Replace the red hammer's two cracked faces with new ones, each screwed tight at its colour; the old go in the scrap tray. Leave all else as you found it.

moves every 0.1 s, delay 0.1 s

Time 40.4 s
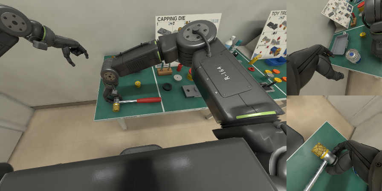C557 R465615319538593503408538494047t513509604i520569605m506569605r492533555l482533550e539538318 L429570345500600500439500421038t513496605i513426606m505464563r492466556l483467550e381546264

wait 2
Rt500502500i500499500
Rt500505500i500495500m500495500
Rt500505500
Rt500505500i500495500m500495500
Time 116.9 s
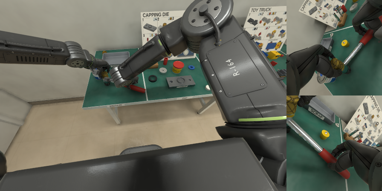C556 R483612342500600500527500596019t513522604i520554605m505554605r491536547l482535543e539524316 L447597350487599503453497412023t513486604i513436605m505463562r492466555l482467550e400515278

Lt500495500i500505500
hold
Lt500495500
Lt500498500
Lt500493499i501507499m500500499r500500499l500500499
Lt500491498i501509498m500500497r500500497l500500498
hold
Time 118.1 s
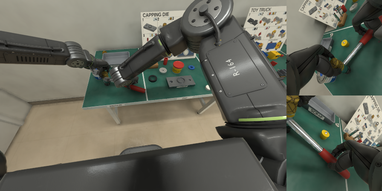C556 R483612342500600500527500596019t513522604i520554605m505554605r491536547l482535543e539524316 L447597350487599503453497412018t513482604i513440605m506463557r492466551l483467547e400515278

hold
hold
Lm500499498r500500498l500499498
hold
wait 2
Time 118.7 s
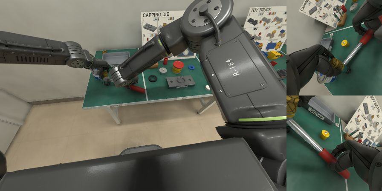C556 R483612342500600500527500596019t513522604i520554605m505554605r491536547l482535543e539524316 L447597350487599503453497412018t513482604i513440605m506462553r492466548l482466543e400515278

Lr499499499l500499499
Rt502518495
hold
hold
Lr500499500
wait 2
L501499499500498500500
L501499499501494500500
L501499499501490500500
L501499499502487500500
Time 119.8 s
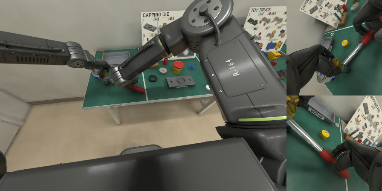C556 R483612342500600500527500596019t513522604i520554605m505554605r491536547l482535543e539524316 L447597350487599503456497410018t513482604i513440605m506462553r491464547l482465542e400515278

L501499500502486500500
L501499500502485500500
L501499499502485500500
L500499499502485500500
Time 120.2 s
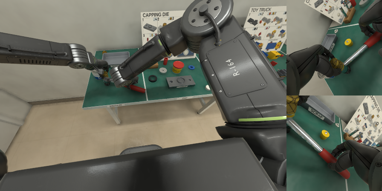C556 R483612342500600500527500596019t513522604i520554605m505554605r491536547l482535543e539524316 L447597350487599503470499405018t512482604i513440605m506462553r491464547l482465542e400515279

L500500499502485499500
L501499499502485499500
L501499499502485500500
L501499500502485500500
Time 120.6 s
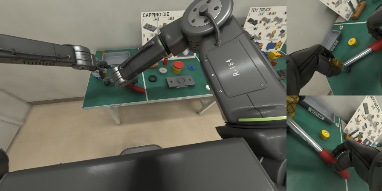C556 R483612342500600500527500596019t513522604i520554605m505554604r491536547l482535543e539524316 L447597350487599503486501401018t513482604i513440605m506462553r491464547l482465542e401516280

L501499500502485500500
L501499500502486500500
L501499499502486500500
L501500499502486500500
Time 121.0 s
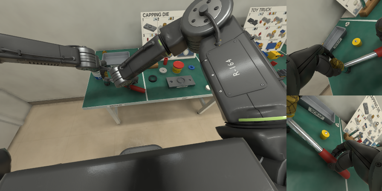C556 R483612342500600500527500596019t513522604i520554605m505554604r491536547l482535543e539524316 L447597350487599503502503400018t512482604i513440605m506462553r491464547l482465542e402517282

L501499499502485500500
L501499499502485500500
L500499499502485500500
L500500499502485500500
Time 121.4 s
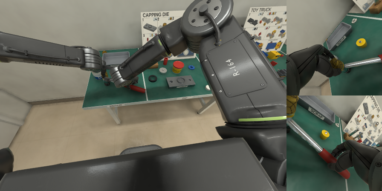C556 R483612342500600500527500596020t512522604i520554605m505554604r491536547l482535543e539524316 L447597350487599503518506402018t512482604i513440605m506462553r491464547l482465542e404517284

L501500499502485500500
L501499499502485500500
L501499500502485500500
L501499500502485499500
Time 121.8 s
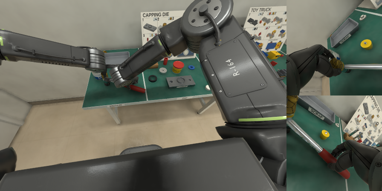C556 R483612342500600500527500596020t512521604i520553605m505554604r491536547l482535543e539524316 L447597350486599503533508406018t512482604i513440605m506462553r491464547l482465542e407517286

L501499499501487499500
hold
hold
hold
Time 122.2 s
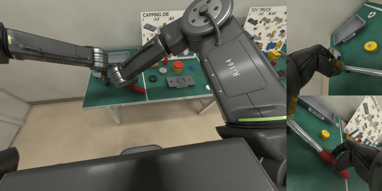C556 R483612342500600500527500596020t512521604i520553605m505554604r491536547l482535543e539524316 L447597350487599503545509411018t512482604i513440605m506462553r491464547l482465542e409518288

hold
L501500500501498500500t503490498
L501500499502489500500
L501500499503477500500
L501500500504468499500
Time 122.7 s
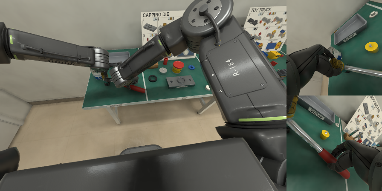C556 R483612342500600500527500596020t512521604i520553605m505554604r491536547l482535543e539524316 L447597350487599503548509413018t513482604i513440605m506462553r491464547l482465542e410518289

L501500500504463499500
L501500499505461499500
L501499499505461500500
L501499499504470500500
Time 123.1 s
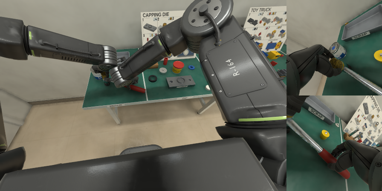C556 R483612342500600500527500596020t512521604i520553605m505554604r491536547l482535543e539524316 L447597350487599503576512436018t513482604i513440605m506462553r491464547l482465542e418518293

hold
hold
Rt502519494i499491498
hold
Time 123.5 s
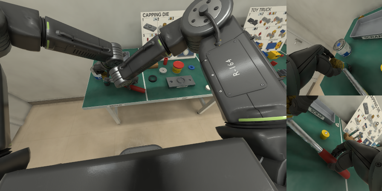C556 R483612342500600500527500596020t512521604i520553605m505553604r491536547l482535543e538524316 L447597350487599503590513458018t513481604i513439605m506462553r491464547l482465542e428514295

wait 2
L501499499
Le503498500
L501498499t501492499
hold
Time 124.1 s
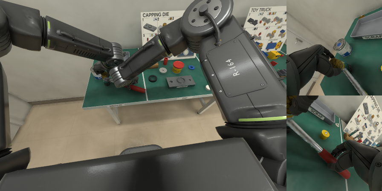C556 R483612342500600500527500596020t512521604i520554606m505554604r491536547l482535543e538524316 L447596350486599503590513458018t514481604i513439605m506462553r491464547l482465542e428514295

hold
L501498499
L501497499
L501499499
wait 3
